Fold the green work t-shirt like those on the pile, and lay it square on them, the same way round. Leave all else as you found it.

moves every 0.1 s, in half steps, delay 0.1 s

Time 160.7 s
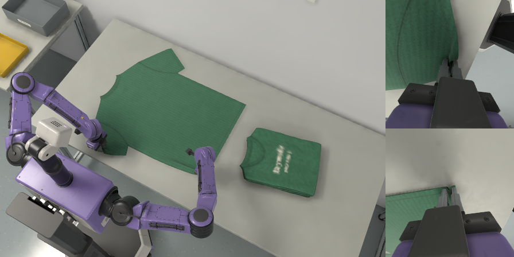C563 R520944416500600500454500411006e515860337 L394944448500600500454500411005e328846476

R503502507500500500495 L503502507500500500495
R503502507 L503502507
L503502507
hold
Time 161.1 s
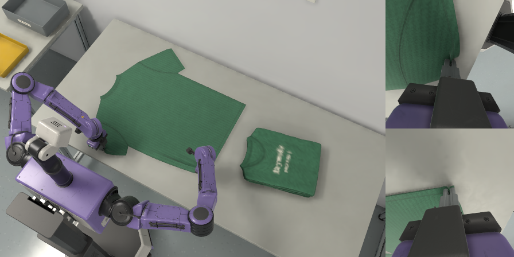C563 R520944417500600500454500411004e515859339 L395944449500600500454500411003e328846476

hold
hold
hold
hold
L503488507
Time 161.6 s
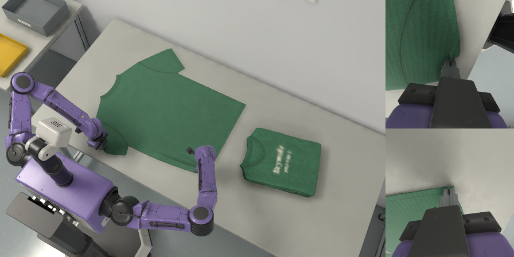C563 R521944417500600500454500411004e515859339 L395944449500600500454500411003e328846476

R502500501 L507472511
L511458521
L515454526e488484493
L519452531e487488494
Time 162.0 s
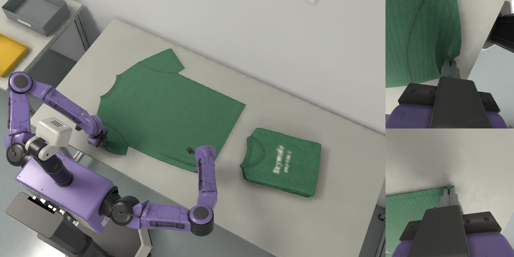C563 R521944417500600500454500411004e515859339 L396940451500600500454500411003e327844476

L520450536
L522446540
L523444543
L525440546
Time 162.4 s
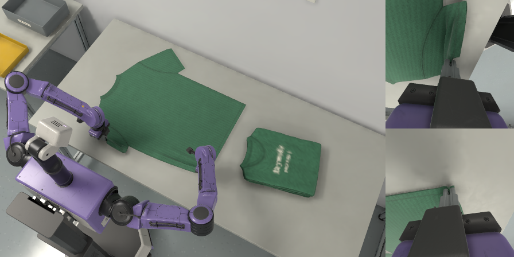C563 R521944417500600500454500411004e515859339 L399931457500600500454500411003e325842475

R502498501 L526440549
R503486507 L526440552
R507472511 L528442553e508488495
R510462518 L528442553e511492497
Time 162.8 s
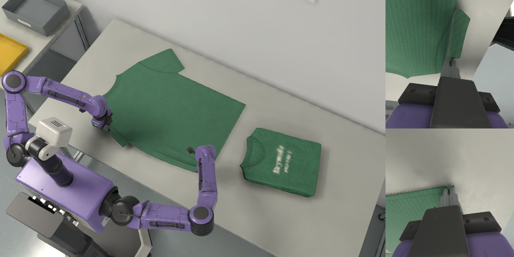C563 R521943418500600500454500411004e515859339 L403921466500600500454500411003e324838473

R512460522 L528442553
R512464526 L526444552
R514466527 L526446552
R514468527 L526452549
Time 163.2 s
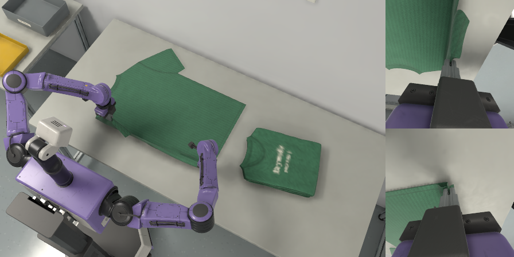C563 R523937422500600500454500411004e515857341 L408911475500600500454500411003e326836472

R515470526 L525458546
R513474525 L523466543
R513476525 L522472540
R511482524 L519480538
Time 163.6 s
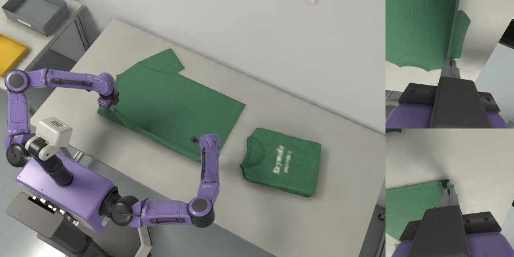C563 R525932426500600500454500411004e515854345 L412904483500600500454500411003e330834472

R511488521 L518486532e518506504
R510492518 L514492527
R508494514 L511494521
R505496510 L506496513
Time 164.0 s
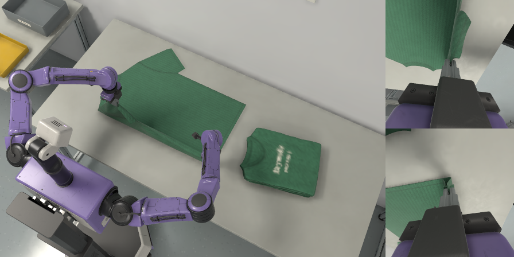C563 R527930429500600500454500411004e515852349 L415902488500600500454500411003e333834472

hold
hold
hold
hold
hold
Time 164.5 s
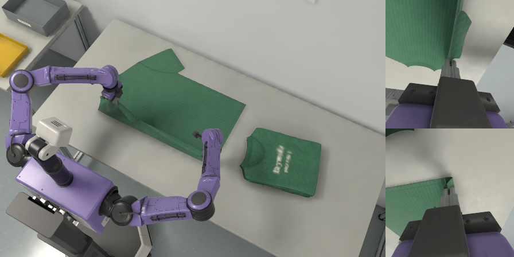C563 R528929430500600500454500411004e515851351 L416902489500600500454500411003e334835472

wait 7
R499500497
R499500494 L498500496 B502500500
R495500492 L497500493 B504500500
R495500490e501508487 L494500491 B506500499
R492500486e502510482 L494500487 B507500498
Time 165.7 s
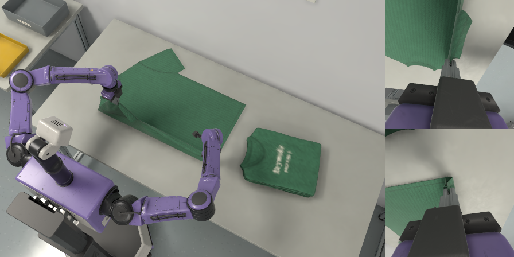C563 R527929431500600500454501411004e515851351 L415901489500600500454500411003e334834473

R493500481e502512475 L493500481 B508500498
R490498478 L492500479 B509500498
R488500474 L489500476 B511500498
R486500473 L487500475 B513500498
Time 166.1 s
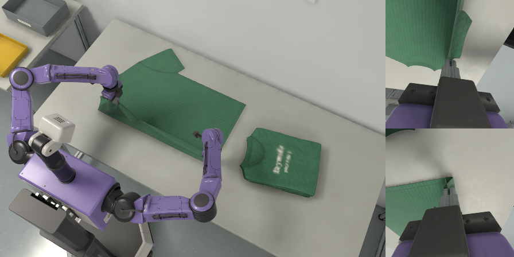C563 R528929431500600501454501411004e517853350 L416902489500600500454500411003e334834475

R485502472 L485500474 B514500498
R485500472 L485500472 B515500498
R482500468 L484500466 B515500498
R482498465 L482498465 B516500498
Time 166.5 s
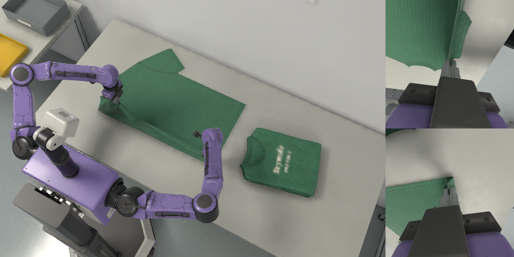C563 R528930431500600501454501411004e519855350 L416902490501600500454500411003e333833479

R481500462 L480500464e482498496 B517500498
R481500462 L480500464499502502500e482498496 B518500497
R481502462 L483500463e483498497 B518500497
R481500462 L483498463 B518500497
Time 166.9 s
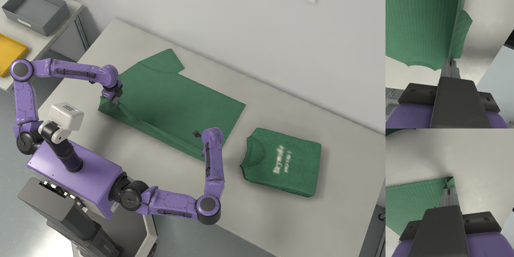C563 R528929431500600501454501411004e522859349 L416902490500600500454500411003e333832484

R479500461 L482498461 B518500497
R479500461 L479500461 B517500497
R480500464 L480500464 B517500497
R482500465 L480500464 B517500498
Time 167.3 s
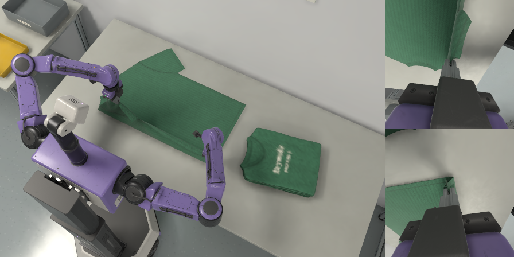C563 R528929431500600501454501411004e523864348 L416902490500600500454500411003e334830490

R482500468 L481500467 B516499498
R481500469 L482500468 B515499498
R483500471 L483500471 B514499498
R484500473 L483500471e486500496 B513499500
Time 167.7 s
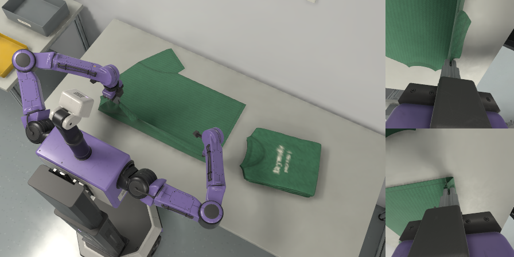C563 R528929431500600501454501411004e524870347 L416902490500600500453500412003e334829494

R486500477 L483500475500498500500e485502498 B512499500
R486500482 L483500478 B511500501
R489500484 L486498482 B509500501
R490500486 L489500484 B508500501
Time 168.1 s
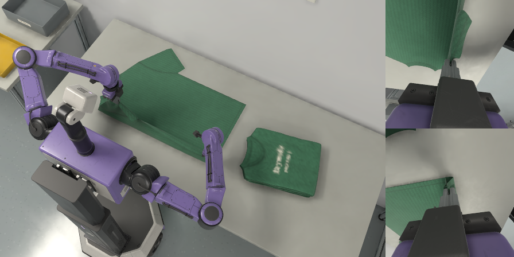C563 R528929431500600501454501411004e524875347 L416902490500600500454500411003e334829498

R492500486 L492500486 B506500501
R493500489 L496500488 B505500501
L495500492
hold
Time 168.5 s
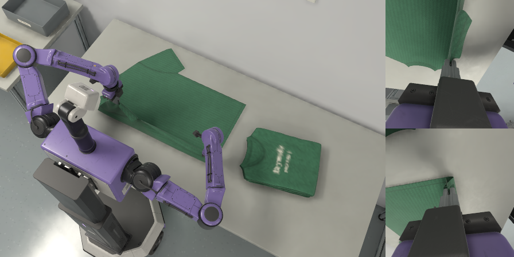C563 R528930431500600500454500411004e524877347 L416902490500600500454500411003e334829500

hold
hold
hold
R500500500
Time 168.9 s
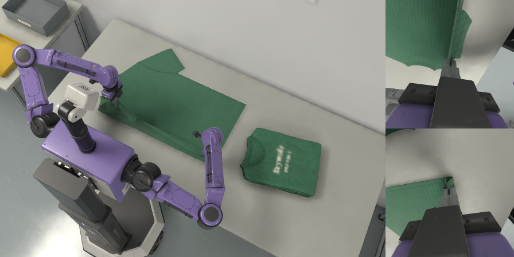C563 R528929431500600500454500411004e523878347 L415902490500600500454500411003e334829500

hold
R499500497
hold
hold
hold
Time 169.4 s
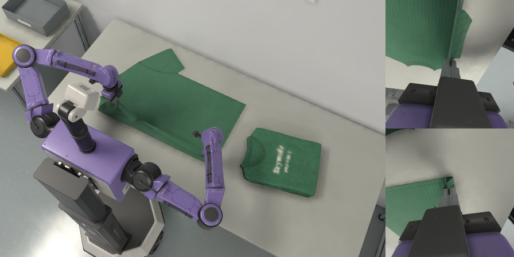C563 R528930431500600500454500411004e523878347 L415902490500600500454500411003e334829500

hold
R503502502 L504502505
R504502505 L510504511
R506504509 L514508518
R507504511 L515510526
R508508514 L514516530
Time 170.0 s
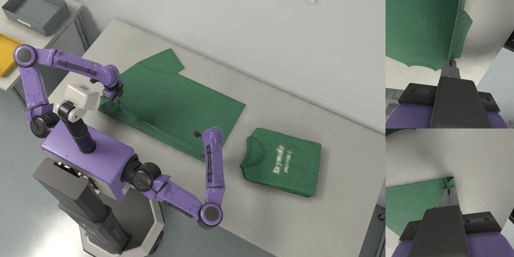C563 R528930432500600500454500411004e524877348 L417902491500600500454500411003e335829500

R509508515 L516520534
R510512518 L519530538
R512514519 L523536543
R512518519 L523542545e525528520
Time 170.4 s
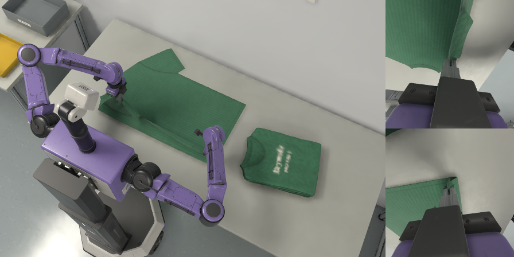C563 R530931434500600500454500411004e526874350 L419905497500600500454500411003e338830502

R511518521 L524546548
R511520521 L526550549
R511522521 L526554549
R510522518 L527558550
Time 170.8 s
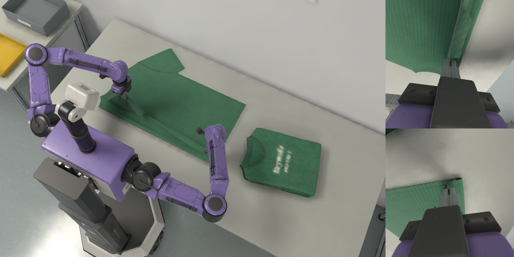C563 R531935438500600500454500411004e528870354 L423913505499600500454499411003e343835505

R508522517 L527558550
R508518514 L527558550e532540517
R506516513 L526556549e530542516
L524554548
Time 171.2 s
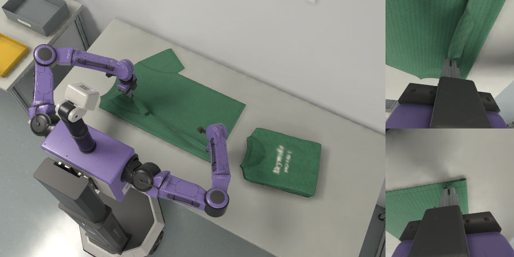C563 R533938441500600500454500411004e530866358 L428923513499600500454499411003e349841508

L523552545
L523548543
R500500500 L521544539
L518540535
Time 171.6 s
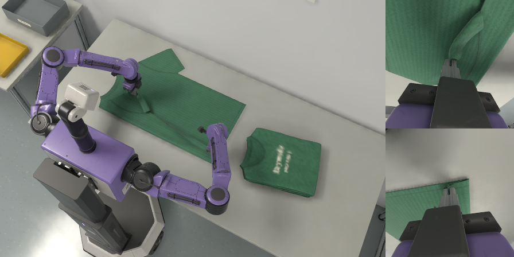C563 R534939442500600500454500411004e530865360 L432932521499600499454499411003e355847511

L516536531
L514530527
L511522521
L506514513
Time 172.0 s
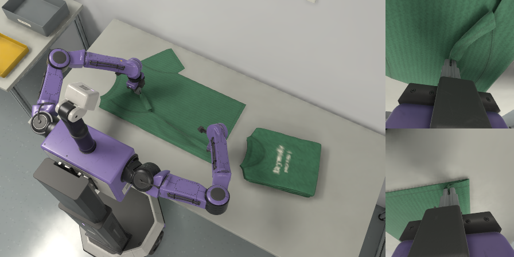C563 R534940442500600500454500411004e530865360 L435938527500600500454500411003e359852511

L503506507
hold
hold
hold
R500500500500500500510 L500500500500500500510
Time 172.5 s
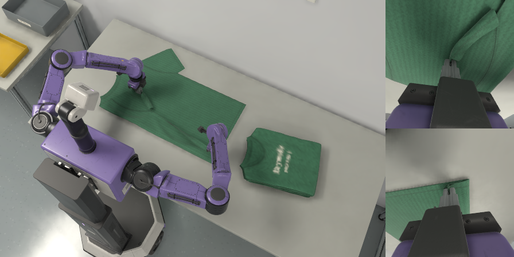C563 R534940442500600500454500411004e530865360 L436940528500600500454500411003e360853512

R501500503500500500504 L501500503500500500504
R503500507 L503500507500500500503
R505500510500500500510 L505500510
R508500514500500500522 L508500514500500500515e506512501
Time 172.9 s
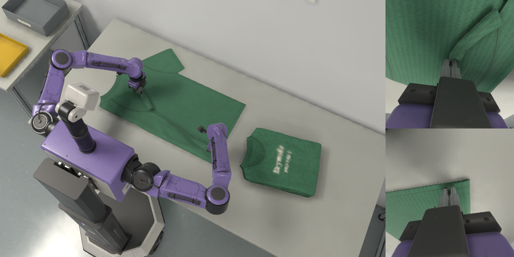C563 R534940442500600500454500411007e530865360 L436940529500600500454500411013e360853512

R510500518 L508500517
R511500521500500500510 L510500518500500500511
R509498520 L510500518
R510498518500500500506 L510500518500500500506
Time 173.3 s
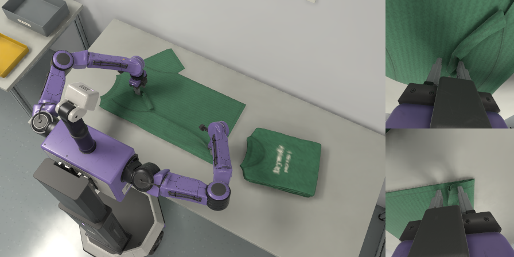C563 R535940445500600500454500411038e531862364 L437940531500600500454500411039e362855512

R508500514 L508500514
R507500511 L506500513
hold
hold
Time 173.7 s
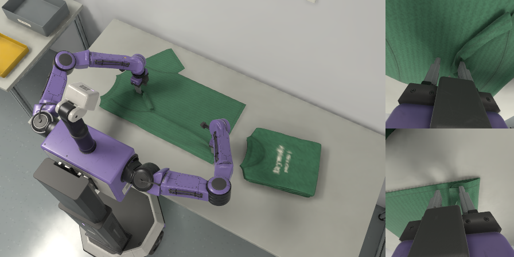C563 R537940448500600500454500411044e532859368 L439940534500600500454500411045e364856512

hold
hold
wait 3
R501502506 L504500505
R505504510 L506504509
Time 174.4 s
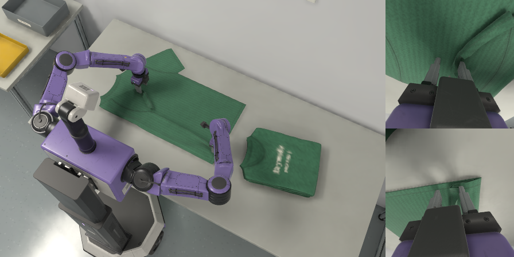C563 R537940448500600500454500411044e532859368 L439940535500600500454500411045e364856512

R509508520 L512506515
R513508525 L513508520
R514506530 L515506526
R516502534 L517504529
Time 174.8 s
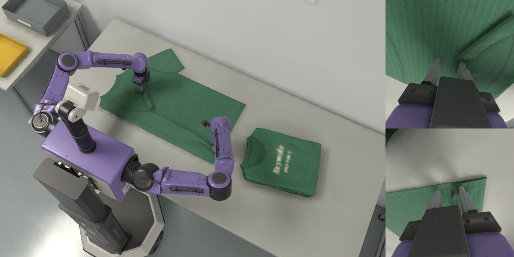C563 R538941451500600500454500411044e532857372 L441941537500600500454500411045e366857511

R519500538 L518502535
R521500542 L521500539
R523500545 L521500542
R523500545 L523500543
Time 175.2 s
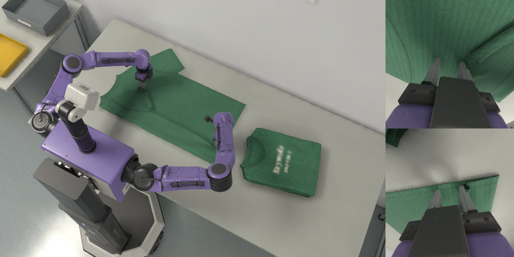C563 R541941458500600500454500411044e533854379 L444941543500600499454499411045e371859511

R523496543 L522500540
R522492540 L518498535
R519484538 L515492528
R516476534 L511484524
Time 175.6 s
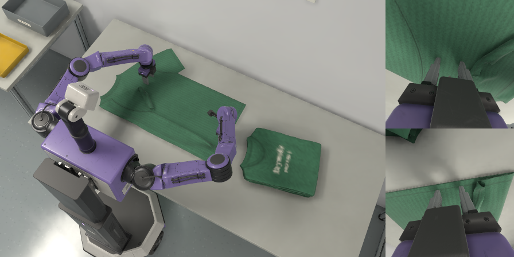C563 R545940465500600500454500411044e532852388 L448941550500600499454499411045e378863509

R514468530e498498522 L511474521
R514464527e497494517 L508466517
R512464522 L508462514
R512466519 L506464509
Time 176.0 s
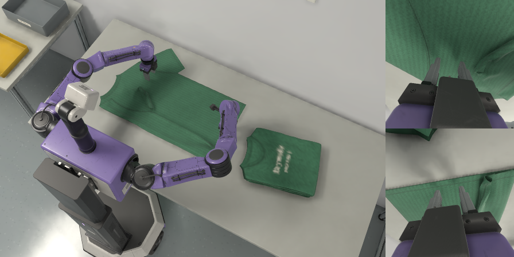C563 R548935470500600500454500411044e532851392 L449937553500600500454500411045e381864507

R509470515 L505468508
R506476513 L501474506e498498499
hold
R501492503 L499492502
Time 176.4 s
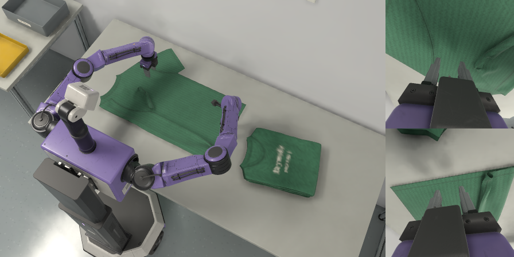C563 R549931473500600500454500411044e531849395 L450932554500600500454500411045e383862507

hold
hold
hold
R494500494500496500500 L498500492500496500500
R490500489500490500503 L495500482500492500503
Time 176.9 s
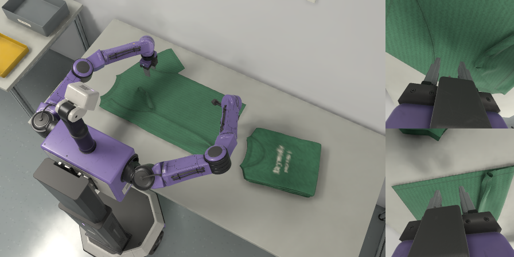C563 R549930473500600500454500411044e531849395 L450931554500600500454500411045e382863507

R483500482500482500500 L493500474500488500500
R479500480500478500500 L490498468500484500500
R476500478500474500500 L487498464500482500500
R475500475500474500505 L487500461500478500505
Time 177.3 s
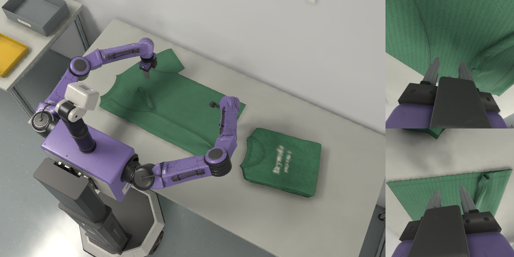C563 R547930471500600500461500408047e531849392 L449931551500600500459500409048e379860508

R472500473500470500500e505510463 L486500458500476500500
R471500470500468500503e505512463 L484500454500474500503
R468500468500464500500e505518458 L483500452500472500500
R469500466500462500503e503514462 L482500449498472499504
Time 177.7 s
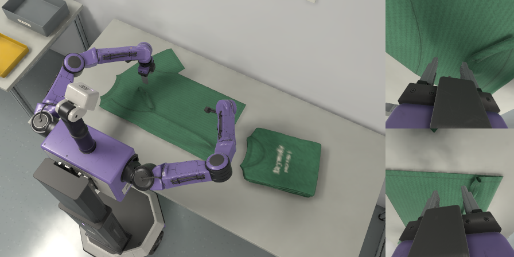C563 R543930466500600500478500403056e532850386 L447931544500600500472500404056e373855509

R467500465500458500500e502514459 L482500449497470501500
R467500465499456502504e501514461 L482500449498468499504
R465500466499454502500 L482500449499466502500
R466500467498454499504 L484500450500464500504
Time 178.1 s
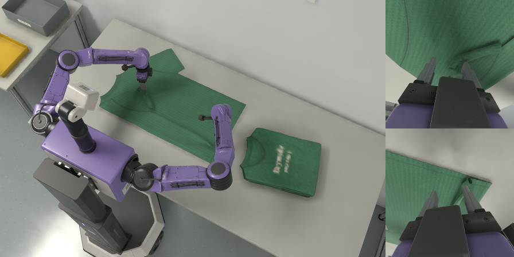C563 R538930460500600501501501400063e533853379 L444931535500600500489500401064e368850510

R468500468498452499500 L485500453499462502500
R471502468500452500503 L484500454500462500504
R471502468499452502500 L484502457500462500500e486480496
R471502470500452500504 L485500460500462500504
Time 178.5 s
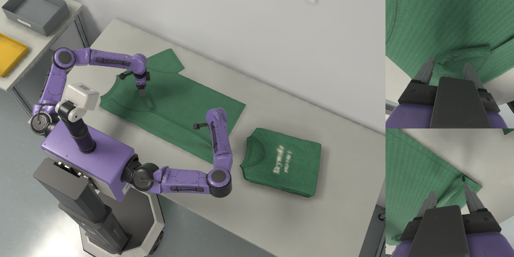C563 R532930455501600500529500404070e532856373 L441932527500600500511500401072e366845509

R475502472500450500500 L486502463497462501500
R475502475500450500503 L487500468497462501504
R479504477499450502500 L489502472498464499500
R481502478498452499504 L490502475500466500500
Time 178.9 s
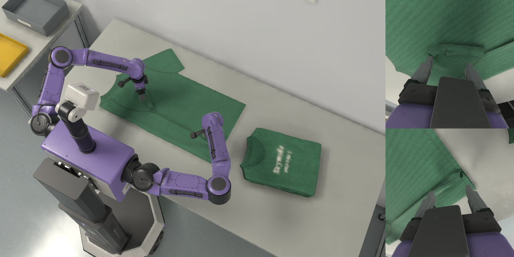C563 R528931450500600501555500416077e532859367 L439932521500600500533500406080e364842508

R483502482498454499500 L489504479500472500500
R485502483500456500500 L492506483500478500500
R488504485500462500500 L491510485500486500500
R490508486500468500500 L494514487500490500500
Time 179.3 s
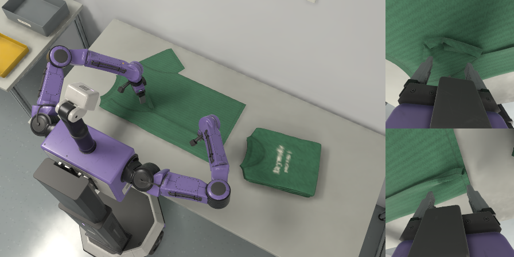C563 R525931447500600500576500435081e531861364 L437932517500600500549500413080e364838507

R490514489500478500500 L493520489500494500500
R490522489500484500500 L495524490500494500500
R493528493500490500500 L495526492e501514506
R494532494500492500500 L496524495500496500500
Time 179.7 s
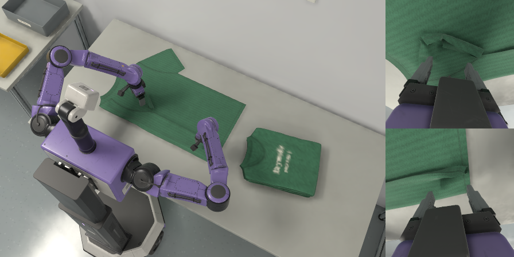C563 R523933445500600500585500448081e531863362 L436935515500600500554500416080e364838506

R496532495500492500500 L496522495
R496530495500492500500 L498520496500496500500
R498526496500494500500 L498518496
R499522497500496500500 L498516499
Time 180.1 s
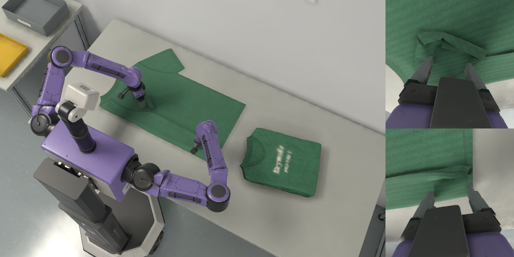C563 R522938444500600500588500452081e531864362 L436939514500600500556500417080e365840507

R502514504 L504510505500498500500
R505508510 L510506511
R509502520 L517502515
R513502525 L519502519
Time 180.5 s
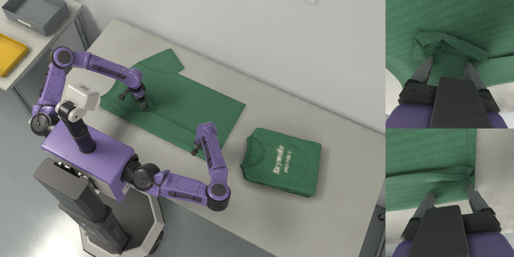C563 R522941444500600500589500454081e531864364 L436941515500600500557500418080e366841507

R515502528 L522502521
R518502532 L527502524
R519500538 L532500527
R521500542e506484544 L537500531
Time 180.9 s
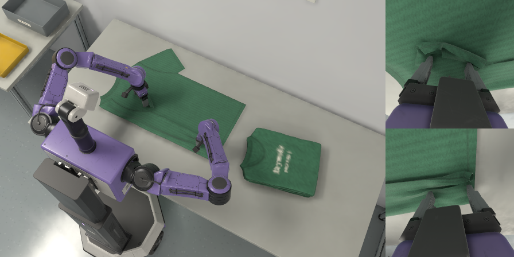C563 R525942448500600500589500453081e532860369 L440942518500600500557500418080e369843507

R523500545e505488548 L541500533
R525500546 L544500535
R526500549 L546500536e537534497
R526500549 L545500538
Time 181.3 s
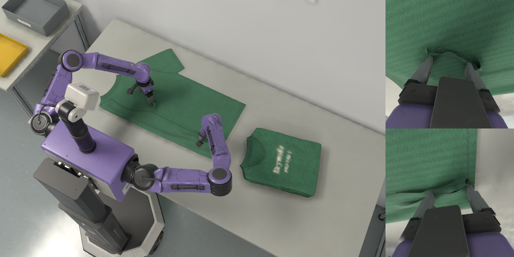C563 R528942456500600500589500454081e533858377 L446942523500600500557500418080e375847507

R524500548 L543500537
R523498545 L538500538
R524494541 L532500536501498498500
R524488536 L525496535501496498500
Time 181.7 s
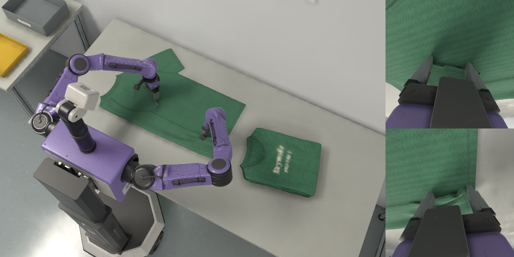C563 R533942464500600500589500454081e533856386 L454942530500600500557500418080e381853506

R522480533 L520488532502494497500
R522472528 L516478531503492495500
R520466524 L512470529505492496500
R521464520 L511464528505490496500
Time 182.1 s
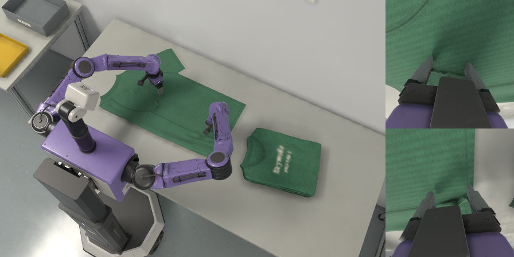C563 R537939470500600500589500454081e532854391 L458940535501600500559500419080e385855505

R520466517 L510464522504492498500
R517468515 L506466520502492497500
R514472511 L504470517502494497500
R511476509 L500474514
